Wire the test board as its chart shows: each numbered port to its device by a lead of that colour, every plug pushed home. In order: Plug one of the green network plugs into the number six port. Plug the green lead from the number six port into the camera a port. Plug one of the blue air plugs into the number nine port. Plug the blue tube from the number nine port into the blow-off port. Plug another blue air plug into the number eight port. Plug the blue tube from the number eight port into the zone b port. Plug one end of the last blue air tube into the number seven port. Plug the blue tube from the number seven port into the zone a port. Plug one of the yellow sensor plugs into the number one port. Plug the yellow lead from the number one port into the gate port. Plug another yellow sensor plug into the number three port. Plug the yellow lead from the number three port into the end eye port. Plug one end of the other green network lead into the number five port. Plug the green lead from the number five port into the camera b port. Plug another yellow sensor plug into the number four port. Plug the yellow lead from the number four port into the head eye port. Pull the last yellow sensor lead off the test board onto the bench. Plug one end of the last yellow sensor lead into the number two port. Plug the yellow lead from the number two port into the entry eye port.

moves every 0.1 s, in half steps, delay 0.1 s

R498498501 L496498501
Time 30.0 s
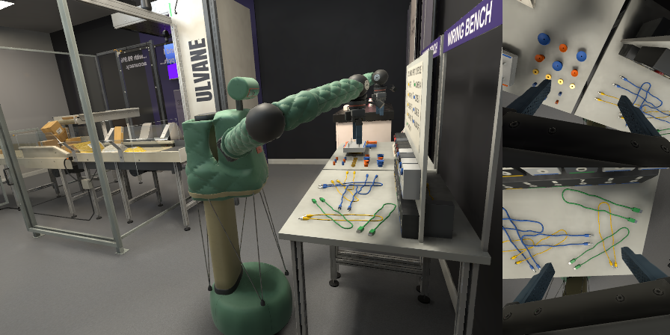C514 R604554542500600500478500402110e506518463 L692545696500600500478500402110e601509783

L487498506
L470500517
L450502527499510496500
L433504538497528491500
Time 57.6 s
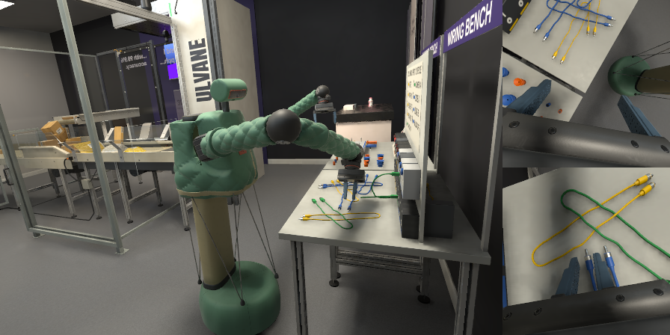C514 R596617543474582449411500546024e523525492 L612553709496591458400500510110e548551828

R496512498500498500500
R497534499500496500500
R496548500500494500500
R496542500
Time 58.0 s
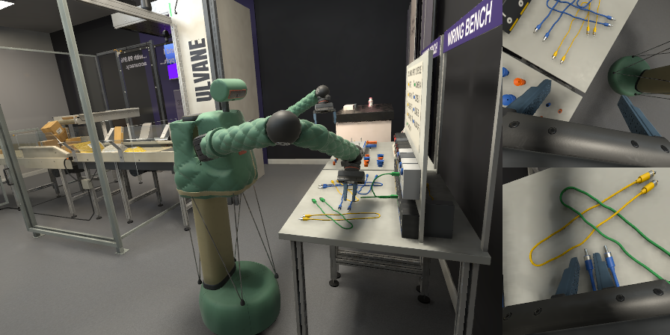C514 R596620543474582449411500545024e523527492 L612553709496591458400500510110e548551828

R497526499
R497514499
R497506499
hold
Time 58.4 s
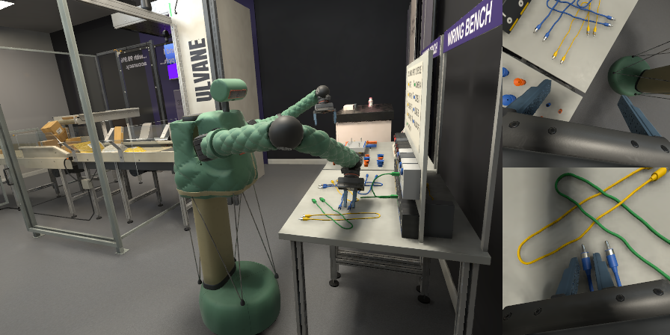C514 R595627543475582448410500543024e524531492 L612553709496591458400500510110e548551828

hold
R497498499500500500476
hold
hold
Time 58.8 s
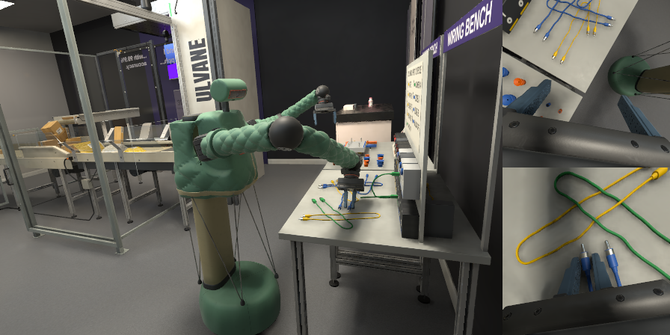C514 R595628543475582448410500543013e524531492 L612553709496591458400500510110e548551828

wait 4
R499498498
hold
R499500498
hold
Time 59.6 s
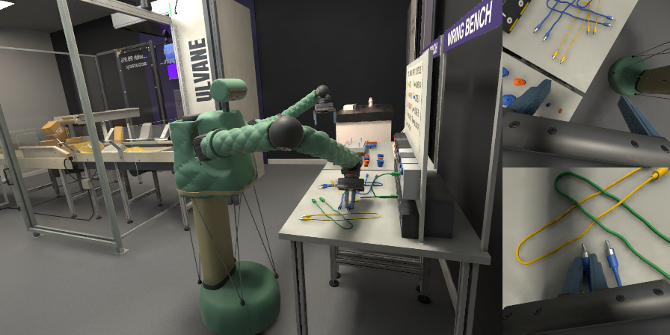C514 R595628543475582448410500544013e525531492 L612553709496591458400500510110e548551828

hold
R502476499
R503450501500498500500e502474508
R505418501500488500500e495454507
R509398504500478500500e491444508
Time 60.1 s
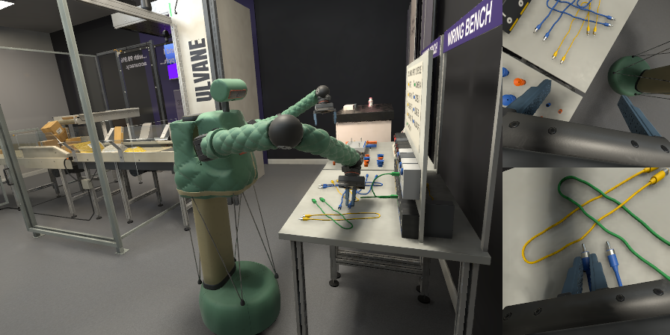C514 R596623543475582448410500543013e524529493 L613553709496591458400500510110e548551828

R511380507500466500500e486438508
R510374510498458501500e481434506
R510370513497454499500e477432508
R507370517497454499500e472430507
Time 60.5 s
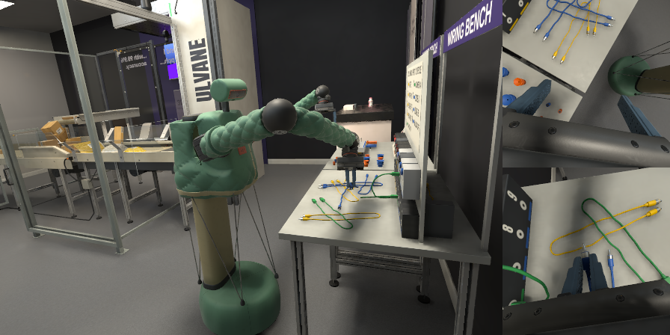C514 R599600545487581443402500522013e519515493 L612553709496591458400500510110e548551828

R502370520498454501500e466434506
R499372522500454500500e463440503
R495370519500454500500
R491374512499454498500
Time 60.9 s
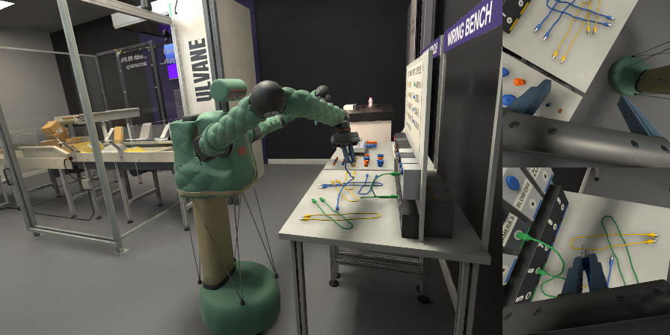C514 R600574549507581441401500488013e510500493 L612553709496591458400500510110e548551828

R484384484497454499500
R479408452498454501500
R482462416500454500500e404524442
R489516396499454498500e404554433
